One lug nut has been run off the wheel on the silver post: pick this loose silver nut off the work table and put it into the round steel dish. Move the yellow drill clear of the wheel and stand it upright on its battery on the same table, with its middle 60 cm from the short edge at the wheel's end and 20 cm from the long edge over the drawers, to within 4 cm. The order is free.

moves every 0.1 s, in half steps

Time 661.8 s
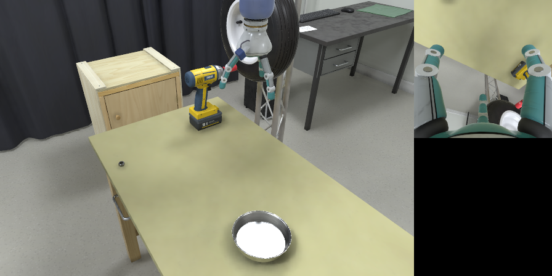C535 R530598461500600500449500586142t500418647i571541647m429541647e487496419

R497498500
hold
hold
R496498501
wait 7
Re496522495
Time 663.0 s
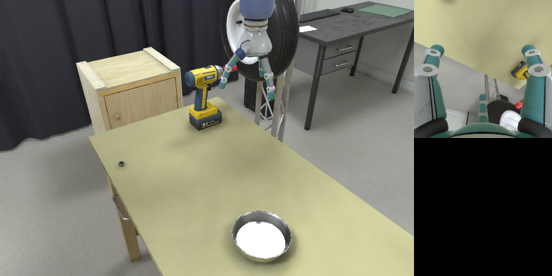C535 R530598461500600500449500586142t500418647i571541647m429541647e487497419

Re498532489
Re492538488
Re492534491
Re491536492
Re489540493
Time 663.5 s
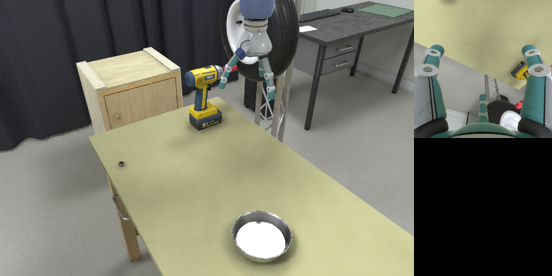C535 R530598461500600500449500586142t500418647i571541647m429541647e485503417

Re489538496
Re489540499
Re491536502
R497500503e490536506
Re488532508
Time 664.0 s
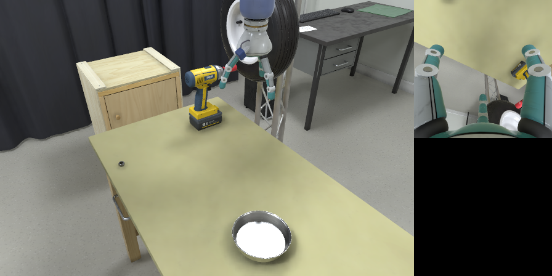C535 R530598461500600500449500586142t500418647i571541647m429541647e483511417

R496498501e487534509
Re487534509
Re487530509
Re489528512
Re490526513
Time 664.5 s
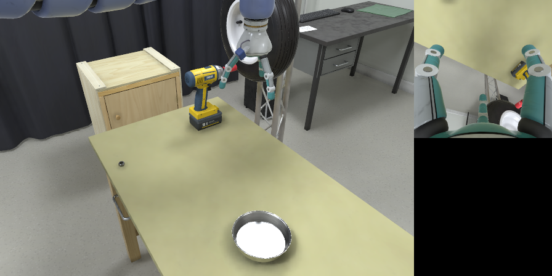C535 R530598461500600500449500586142t500418647i571541647m429541647e479518418

Re490524513
Rt500502500i498499500m502499500e490522513
R493498498t500512500i490494500m510494500
R487502500i490494500m510494500e493506501
R474508504t500510499i491495499m509495499e486508499
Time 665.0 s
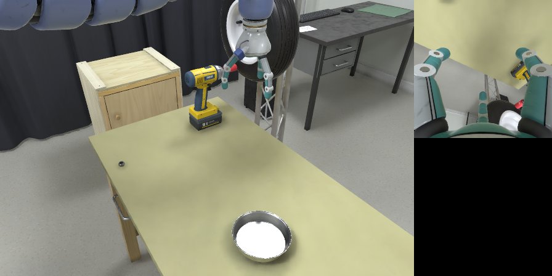C535 R529598461500600500449500586125t500429647i561535647m439535647e477522420

R466512506t500507499i491495499m509495499
R455518509t500506500i490495500m510495500
R444520511t500505500i489494500m511494500
R435524511t500506500i489494500m511494500
R425528511t500507500i490494500m510494500
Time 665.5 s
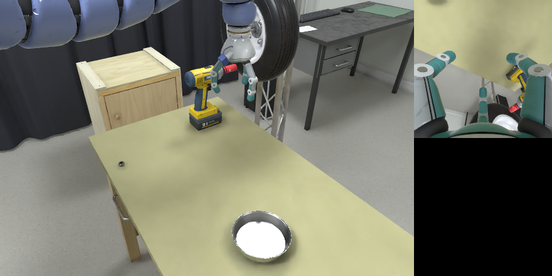C535 R518603463500600500449500586096t500439646i546527646m454527646e467529422

R421534510t500508500i490494499m510494499
R421536512t500509500i490494495m510494495
R424534513t500509500i490494491m510494491
R424538513t500509500i488493487m512493487
R427534513t500511496i490494491m510494491
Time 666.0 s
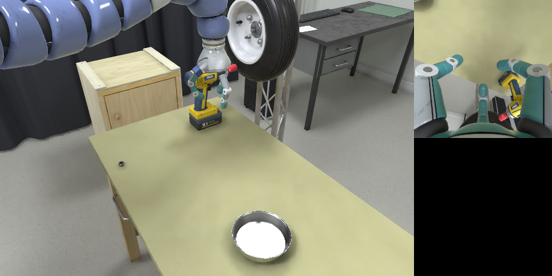C535 R502611465500600501449499586060t500453646i529517635m471517635e448538428

R424534510t500512492i490494495m510494495
R424534510t500512489i497498498m503498498
R424536507t500513490i496498499m504498499
R427536510t500510494
R424540510t500507497i498499500m502499500
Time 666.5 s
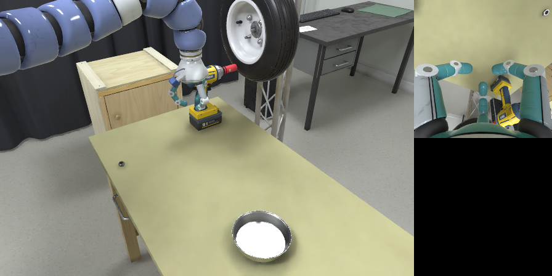C535 R486619467500600501449499586036t500472633i522513632m478513632e430545434

R424542510t500503500
R429542506t500499501i492495496m508495496
R430542505t500497500i500499500m500499500
R430542505t500502499
R433540505i503502502m497502502
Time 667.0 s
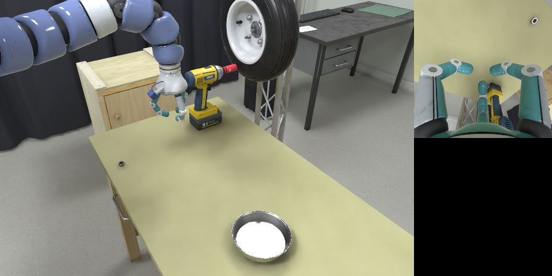C535 R471628469500600500449500586032t500473633i520511632m480511632e415552437

R431542506e433540505
R429544506e436540502
R430544507499500498500t500501500e436532502
R427544507
R427542507
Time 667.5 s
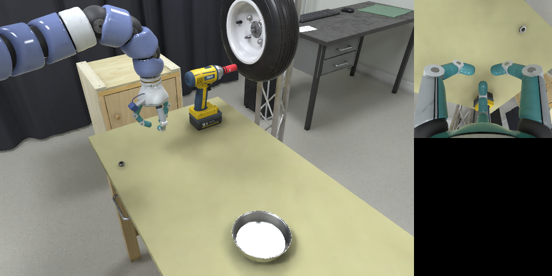C535 R456638470500600500449500586032t500476633i520512632m480512632e400559438

R427542507e439530497
R428542509e441536493
R434542509
R437544506
R436546508
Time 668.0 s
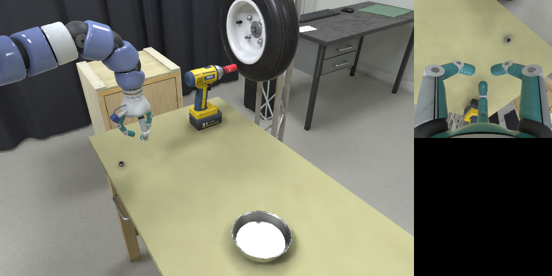C535 R443647471500600500449500586031t500476633i520512632m480512632e388565436

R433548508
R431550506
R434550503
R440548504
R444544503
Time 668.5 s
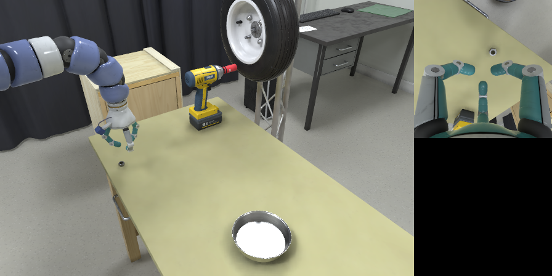C535 R428659473500600500449500586031t500476633i520512632m480512632e378570434

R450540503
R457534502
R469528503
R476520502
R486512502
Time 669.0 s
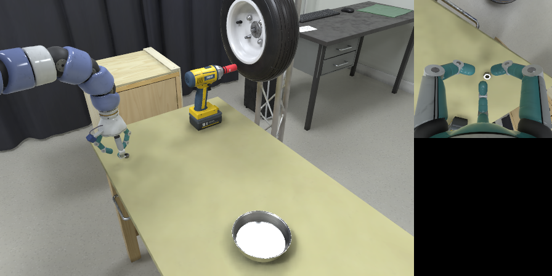C535 R421665474500600500449500586031t500476633i520512632m480512632e373574433

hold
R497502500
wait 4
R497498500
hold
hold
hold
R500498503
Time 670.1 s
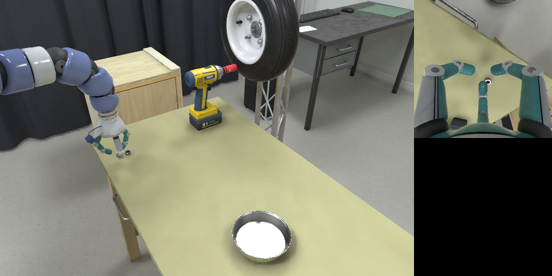C535 R420666474500600500449500586031t500476633i520512632m480512632e373574432

R501498507
R502500514
R504502520
R505504525
R506506529
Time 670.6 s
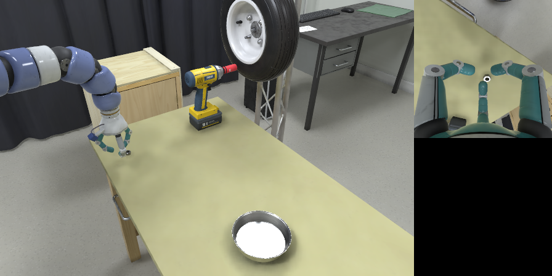C535 R421666478500600499449501586031t500476633i520512632m480512632e375574434

R507508533
R510508536
R510510536
R506514532
R508514528
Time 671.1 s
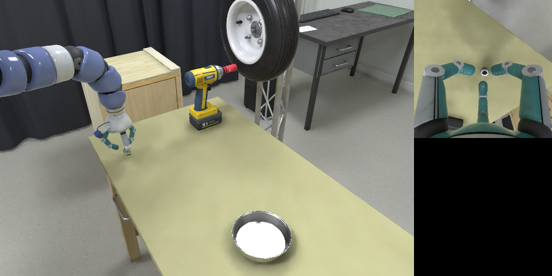C535 R423669485500600499449501586031t500476633i520512632m480512632e384574437

R504516523
R503516519
R500518513
R499516508
R501512504
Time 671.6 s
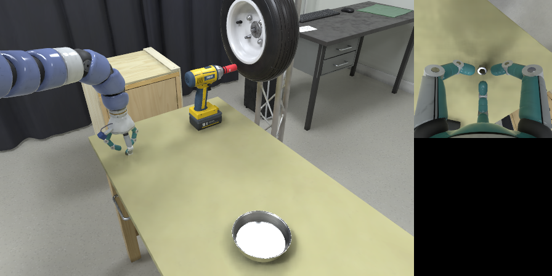C535 R424673488500600499449501586031t500476633i520512632m480512632e390575438

hold
hold
hold
hold
R500504500
R500510500
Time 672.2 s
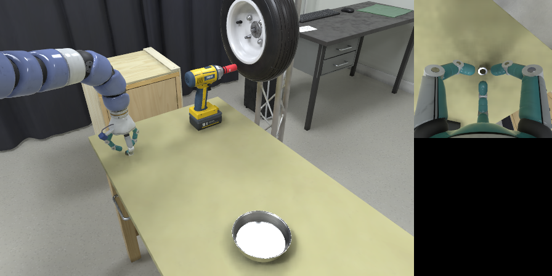C535 R425674489500600500449500586031t500476633i520512632m480512632e391576438

R500512500
R498512501
R496512501
R494512502
hold
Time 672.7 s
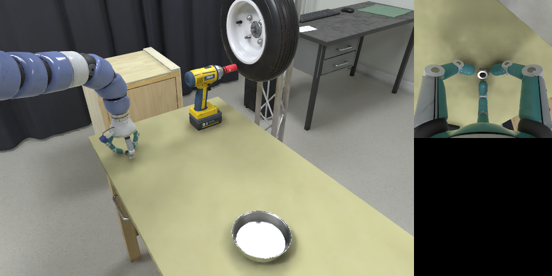C535 R425677489500600500449501586031t500476633i520512632m480512632e394577438

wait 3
R499500498
hold
R499502498
hold
R498502501
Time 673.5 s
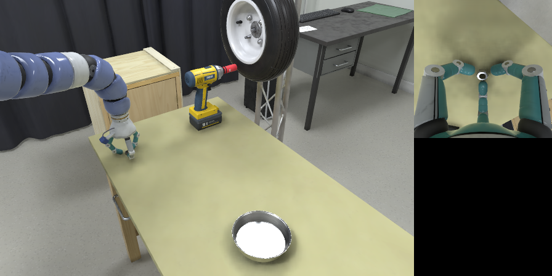C535 R424678489500600500449500586031t500476633i520512632m480512632e394577438

hold
R500502500
R499502498
hold
hold
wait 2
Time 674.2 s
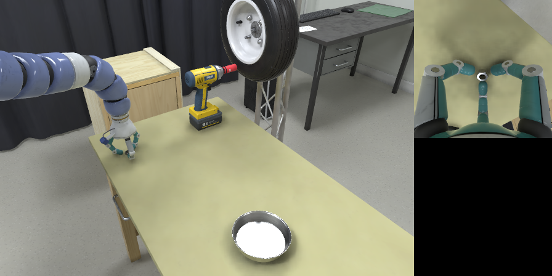C535 R425678489500600500449500586031t500476633i520512632m480512632e395577438

hold
R497502500
hold
hold
R499502498
Ri501500500m499500500
hold
hold
Ri501500501m499501501
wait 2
R497500500t500505501i496498501m503498501
Rm504498501
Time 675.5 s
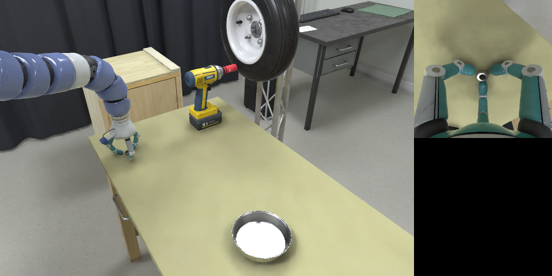C535 R424678489500600500449500586031t500477632i520512632m480512632e395577438

Ri496498500
R499502498t500504500i496497500m504497500
Ri496497500m504497500
Rt500503500i496497500m504497500
Rt500504500i496498500m504498500
R497500500t500500499i499500499m501500499
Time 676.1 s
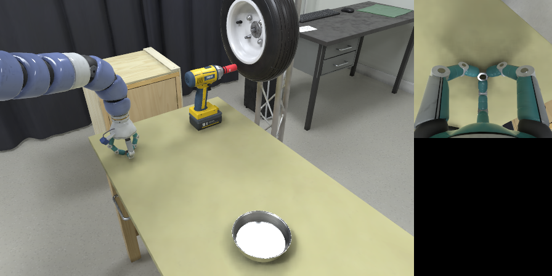C535 R425678489500600500449500586016t500484633i514508633m486508633e395577438

Rt500501498i496498497m504498497
Rt500502498m505497497
hold
R499500498m504498498
hold
R499502498
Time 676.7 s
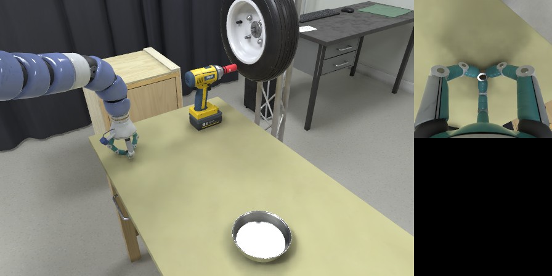C535 R424678489500600500449500586015t500484632i513507632m487508632e395577438

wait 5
R497500500
hold
hold
R500492500
R500484500
R498478501
R496478501
R496478501
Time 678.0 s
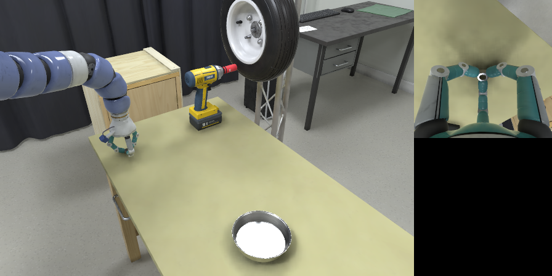C535 R425676489500600500449500586015t500484632i513507632m487508632e393576438

R497478500
R500476500
R502476499
R502482499
R499490498
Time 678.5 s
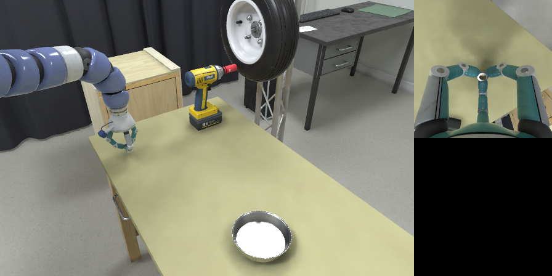C535 R425671489500600500449500586015t500484632i513507632m487508632e390575438

hold
hold
R502494496
R508488491
R515480484
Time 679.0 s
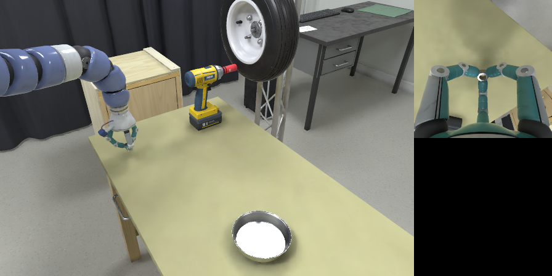C535 R426669488500600500449500586015t500484632i513507632m487508632e389574438

R521474479
R531466471
R537464463
R543468455
R551472451
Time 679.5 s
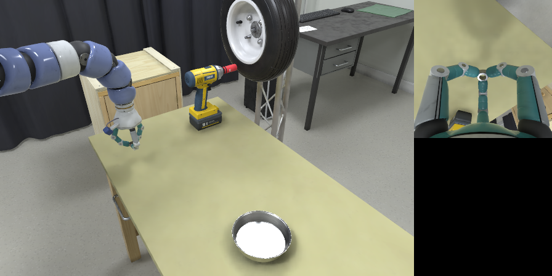C535 R433663480500600500449500586015t500484632i513507632m487508632e388573436

R555480445
R557486441
R559488439
R557490441
R556490442m503497498
